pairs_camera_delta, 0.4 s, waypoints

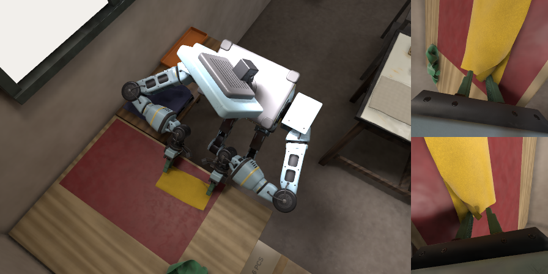R -189 156 1409, -37 85 37, -33 26 -91, 30. L 22 258 1358, -37 85 38, 34 -26 91, 30. Base. Camera 1364, 0 -44 -90

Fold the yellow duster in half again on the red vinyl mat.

R: position x=+9 y=-18 z=+3 rotation rx=+5.0 ry=+1.7 rz=+0.6 | L: position x=+11 y=-20 z=+4 rotation rx=+3.3 ry=+1.6 rz=-0.2 | base forward=+0 left=+0 turn_left=+0.0
